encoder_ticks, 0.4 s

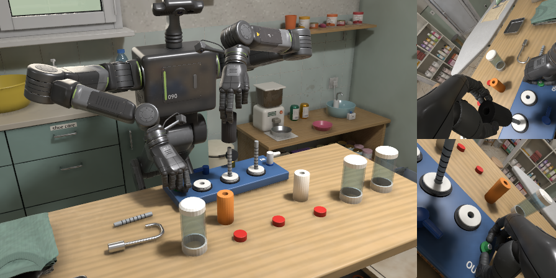R joints 113 51 -119 116 -121 50 -115, 499 -182 26, 0 0 -100, 97 25 0, 9, tips 18 29 106, 18 63 108, 6 43 69, -10 40 61, -21 39 55. L joints 113 21 -85 92 84 -73 42, 514 -27 227, 0 0 -100, -84 54 0, 35, tips 15 -20 124, 24 -69 125, 7 -70 125, -10 -43 56, -22 -42 51. Torso joints 243. Camera 1400 -473 576, -85 37 -39, 41 91 -3
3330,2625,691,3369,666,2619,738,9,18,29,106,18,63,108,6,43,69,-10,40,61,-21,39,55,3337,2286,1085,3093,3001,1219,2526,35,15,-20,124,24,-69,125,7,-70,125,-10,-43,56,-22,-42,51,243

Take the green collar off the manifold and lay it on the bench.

3335,2628,693,3371,673,2622,734,0,18,32,105,19,59,106,6,43,65,-10,40,59,-21,40,53,3337,2286,1085,3093,3001,1218,2526,20,16,-38,120,23,-61,123,6,-59,121,-10,-43,56,-22,-42,51,243
